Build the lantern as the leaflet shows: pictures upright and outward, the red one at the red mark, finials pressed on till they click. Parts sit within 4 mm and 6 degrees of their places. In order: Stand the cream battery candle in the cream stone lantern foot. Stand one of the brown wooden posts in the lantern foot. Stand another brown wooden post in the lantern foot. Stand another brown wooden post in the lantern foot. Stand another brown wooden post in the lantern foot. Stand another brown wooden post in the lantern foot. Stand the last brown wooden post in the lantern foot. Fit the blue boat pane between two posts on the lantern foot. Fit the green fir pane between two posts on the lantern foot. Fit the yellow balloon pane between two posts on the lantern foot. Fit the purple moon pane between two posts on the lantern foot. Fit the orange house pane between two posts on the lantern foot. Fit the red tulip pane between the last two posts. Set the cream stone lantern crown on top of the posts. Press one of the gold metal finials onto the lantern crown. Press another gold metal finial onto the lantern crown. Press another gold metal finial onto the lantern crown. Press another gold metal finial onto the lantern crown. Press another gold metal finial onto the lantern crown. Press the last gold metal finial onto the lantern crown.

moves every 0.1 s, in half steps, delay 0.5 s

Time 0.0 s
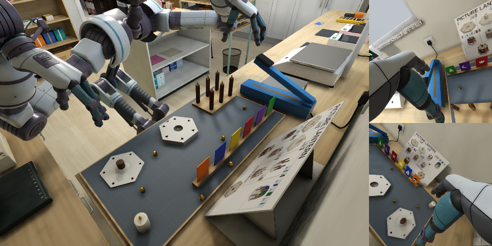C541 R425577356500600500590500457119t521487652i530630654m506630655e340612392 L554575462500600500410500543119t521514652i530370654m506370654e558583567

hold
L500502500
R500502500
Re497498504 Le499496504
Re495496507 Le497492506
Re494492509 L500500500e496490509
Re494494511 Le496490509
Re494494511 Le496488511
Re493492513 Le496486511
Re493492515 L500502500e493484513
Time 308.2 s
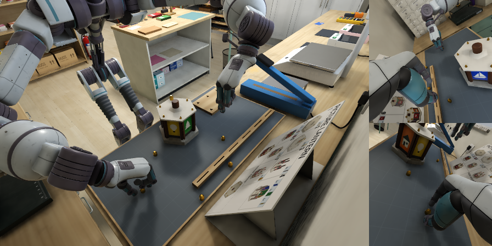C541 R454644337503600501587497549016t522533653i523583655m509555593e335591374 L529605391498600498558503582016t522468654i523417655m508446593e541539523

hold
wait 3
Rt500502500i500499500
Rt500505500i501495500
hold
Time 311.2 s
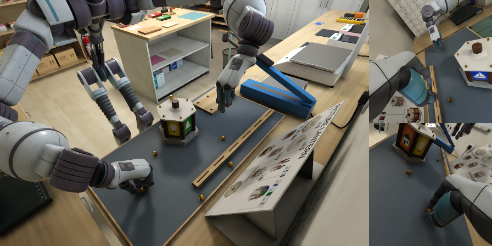C541 R454644337503600501587497549001t522542653i525572655m509555580e335591374 L529605391498600498558503582016t522468654i523417655m508446593e541539523

R511452559
R512456563e486486497
R511456567e486484497
R511456569
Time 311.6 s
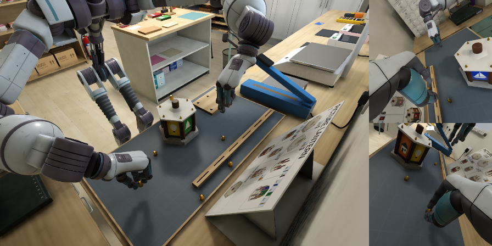C541 R455633339503600501587497549002t521542653i525572655m509555579e334588373 L529605391498600498558503582016t522468654i523417655m508446593e541539523

R511460569
R511460567
R511460567
R511458567t502511497
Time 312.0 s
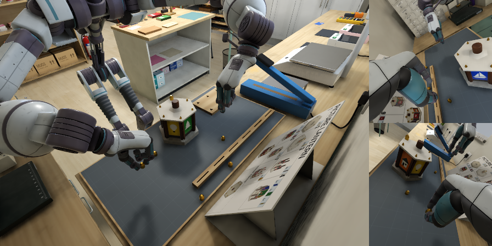C541 R457625350503600501587498549002t521542653i525572655m509555579e332586372 L529605391498600498558503582016t522468654i523417655m508446593e541539523

R513456570
R513456570
R512464572e509490494
R512474572e511492496
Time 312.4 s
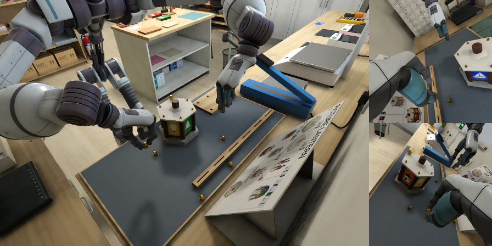C541 R459616365502600501587498549002t521542653i525572655m509555579e330583372 L529605391498600498558503582016t522468654i523417655m508446593e541539523

R514486576e513500498
R513494578e514506501
R513502578e516510499
R514500576
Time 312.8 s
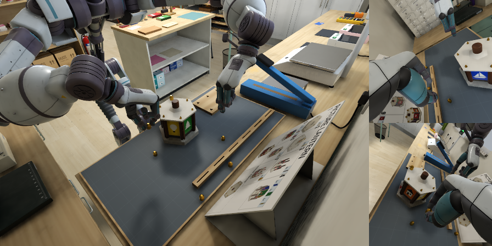C541 R462608377503600501587497549002t522542653i525572655m509555579e331582371 L529605391498600498558503582016t522468654i523417655m508446593e541539523

R514504574
R513510570
R510516555
R507516538
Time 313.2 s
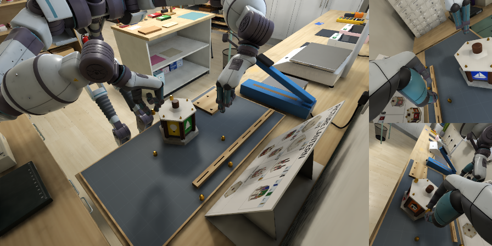C541 R464606393502600501587498549002t522542653i525572655m509555579e334582371 L529605391498600498558503582016t522468654i523417655m508446593e541539523

R502510519
hold
hold
Rt503512497i501490497
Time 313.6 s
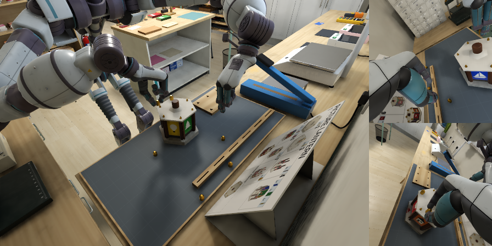C541 R467607407502600501587497549002t522542653i525572655m509555579e338584371 L529605391498600498558503582016t522468654i523417655m508446593e541539523

hold
R500502500
R500506500502500500500
R500508500
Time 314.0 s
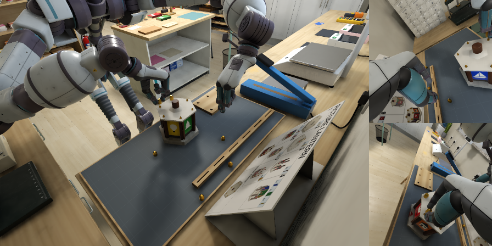C541 R468609411502600501587497549002t522542653i525572655m509555579e340586371 L529605391498600498558503582016t522468654i523417655m508446593e541539523

R498508500
R498508500
hold
R500506500
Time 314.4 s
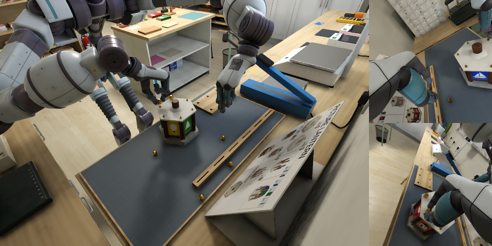C541 R468609411503600501587497549001t523543653i524573655m509555579e340586371 L529605391498600498558503582016t522468654i523417655m508446593e541539523

R500506500t501510497i502488496
R500506500
R500504500
R500504500
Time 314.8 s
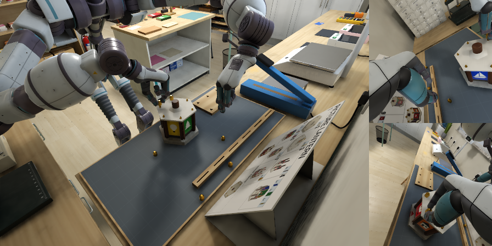C541 R467611411502600502587497549001t523543653i524573655m509555579e339587372 L529605391498600498558503582016t522468654i523417655m508446593e541539523

R498506500
hold
R500504500
R502504502
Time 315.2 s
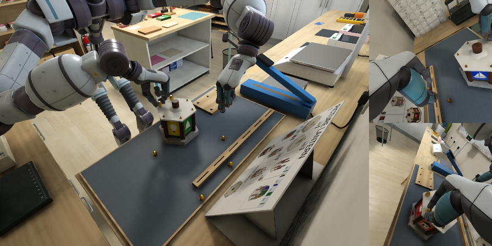C541 R467611411502600502587497549001t523542653i524573655m509555579e339587372 L529605391498600498558503582016t522468654i523417655m508446593e541539523

hold
R500504500
R500506500
R500508500
